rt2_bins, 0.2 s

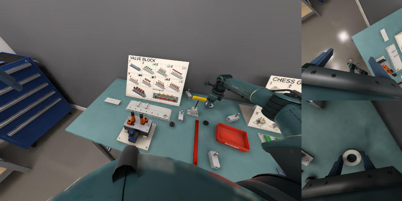R 519 -516 862, 0 0 -100, 52 -85 0, 51. L 403 400 1209, 24 8 -97, 34 -94 0, 110. Base. Head -10 45. Camera 109 -14 1396, 70 -12 -71, -17 -98 0

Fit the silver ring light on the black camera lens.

0 128 129 136 128 128 128 159 128 128 128 128 128 128 0 128 128 128 128 128
